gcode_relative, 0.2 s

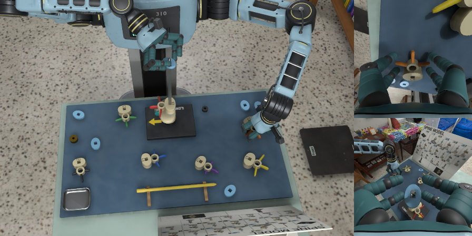R 389 62 344, 61 62 -50, 71 -70 0, 29, tips 19 -23 109, 19 22 109, -19 23 109, -19 -24 109. L 443 338 33, -19 -8 -98, 38 -92 0, 57, tips 19 37 131, 19 -37 131, -19 -37 131, -19 37 131. Base. Camera 1106 1 1219, -53 5 -85, 8 100 1

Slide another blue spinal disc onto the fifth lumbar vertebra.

T1 G91 G1 X0.3 Y-0.2 Z1.0 A-0.1 B0.1 C-1.5 S21.7
T1 M100 (thumb) 0.0 2.9 -1.7
T1 M100 (index) 0.0 -3.9 -1.7
T1 M100 (middle) 0.0 -4.2 -2.4
T1 M100 (ring) 0.0 3.9 -2.5
T2 G91 G1 X0.0 Y0.0 Z0.0 A0.0 B0.0 C0.0 S57.3
